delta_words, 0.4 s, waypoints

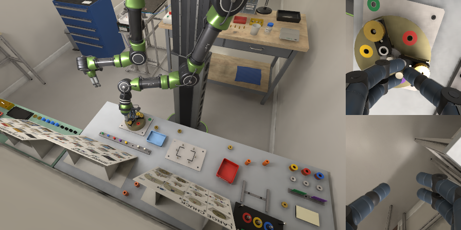R -605 846 915, 1 100 0, 34 0 -94, 34, tips 0 -26 146, 12 25 147, -12 25 146. L -302 851 594, 0 100 7, -26 7 -96, 0, tips 0 8 145, 12 -7 146, -12 -9 147. Base. Camera 1808, -4 81 58, 100 4 0

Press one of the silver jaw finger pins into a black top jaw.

R right 0 open 1t500499500i500500500m500499500 L down 3 tipaway 0t500495498i500504499m500506498 B500500500
